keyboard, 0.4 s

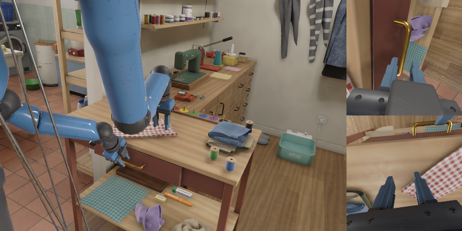R -15 490 973, 5 98 17, -93 -1 37, 40. L -167 655 940, 25 85 47, -40 53 -75, 27. Base. Camera 1419, 3 42 91, 100 -7 0

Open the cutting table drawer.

R> f1 w2 q9 l1 L> d3 f12 w8 z10
